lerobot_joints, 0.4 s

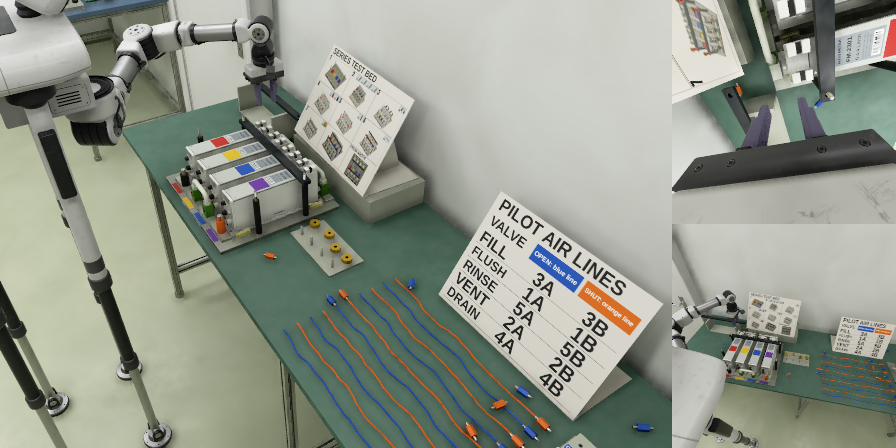R joints -57 101 82 95 78 97 50, 758 78 198, 0 0 -100, -100 -1 0, 38. Torso joints 671. Base. Camera 53 -1466 1082, 41 65 -64, 85 -53 1
{"j1.pos": -57.1, "j2.pos": 100.8, "j3.pos": 82.4, "j4.pos": 95.0, "j5.pos": 78.3, "j6.pos": 96.5, "j7.pos": 50.2, "grip.pos": 35, "t1.pos": 671.1, "forward.pos": 0.0, "left.pos": 0.0, "turn_left.pos": 0.0}

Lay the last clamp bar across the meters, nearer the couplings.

{"j1.pos": -57.5, "j2.pos": 101.1, "j3.pos": 83.5, "j4.pos": 77.3, "j5.pos": 80.5, "j6.pos": 98.8, "j7.pos": 68.3, "grip.pos": 35, "t1.pos": 671.0, "forward.pos": 0.1, "left.pos": -0.1, "turn_left.pos": 0.0}
